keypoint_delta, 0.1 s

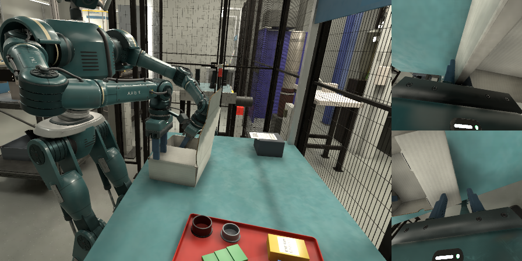R -102 333 704, 0 100 0, -26 0 -96, 47. L -37 412 945, -45 89 13, -28 0 -96, 10. Base. Camera 442, 2 34 94, 100 -5 0

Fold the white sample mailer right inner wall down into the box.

R507516510495500512490500493 L500505500496498508494498499 B500500500
